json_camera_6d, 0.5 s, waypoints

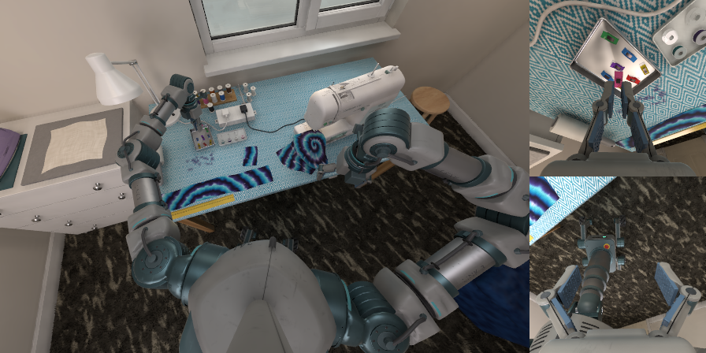R 210 12 509, 0 39 92, 98 20 -9, 96. L -323 -236 857, -5 50 87, 87 44 -20, 9. Camera 1534, 0 -39 -92
{"right": {"position": [0.210, 0.012, 0.509], "rotation": [0.217, -0.897, 0.384, 0.976, 0.199, -0.087], "gripper": 0.096}, "left": {"position": [-0.323, -0.236, 0.857], "rotation": [0.485, -0.746, 0.456, 0.873, 0.443, -0.204], "gripper": 0.009}}

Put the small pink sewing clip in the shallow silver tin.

{"right": {"position": [0.210, 0.012, 0.508], "rotation": [0.217, -0.898, 0.384, 0.976, 0.199, -0.086], "gripper": 0.096}, "left": {"position": [-0.365, -0.248, 0.881], "rotation": [0.488, -0.747, 0.452, 0.871, 0.452, -0.193], "gripper": 0.000}}
